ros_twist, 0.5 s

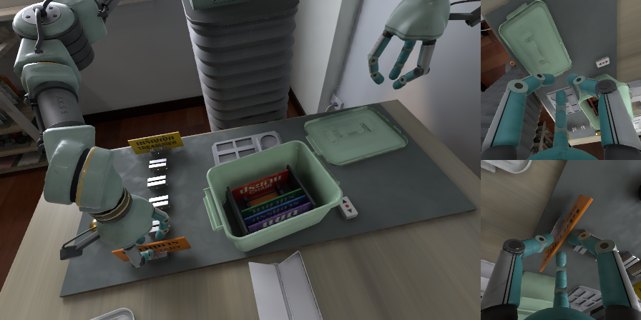R 627 -345 79, 0 0 -100, -100 6 0, 28, tips 0 -22 146, 19 11 147, -19 11 146. L 495 221 261, 0 0 -100, 99 12 0, 23, tips 0 20 146, 17 -10 146, -17 -10 146. Base. Camera 863 -173 554, -64 10 -76, 24 97 -7

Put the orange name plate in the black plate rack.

right_twist: {linear: {x: 0.000, y: 0.001, z: 0.000}, angular: {x: 0.00, y: 0.00, z: 0.00}}
right_gripper: {position: 0.000}
right_thumb: {thumb_x: 0.000, thumb_y: 0.023, thumb_z: -0.006}
right_index: {index_x: -0.025, index_y: -0.015, index_z: -0.009}
right_middle: {middle_x: 0.026, middle_y: -0.015, middle_z: -0.008}
left_twist: {linear: {x: 0.000, y: 0.000, z: 0.000}, angular: {x: 0.00, y: 0.00, z: 0.00}}
left_gripper: {position: 0.023}
left_thumb: {thumb_x: 0.000, thumb_y: 0.000, thumb_z: 0.000}
left_index: {index_x: 0.000, index_y: 0.000, index_z: 0.000}
left_middle: {middle_x: 0.000, middle_y: 0.000, middle_z: 0.000}
cmd_vel: {linear: {x: 0.000, y: 0.000}, angular: {z: 0.000}}
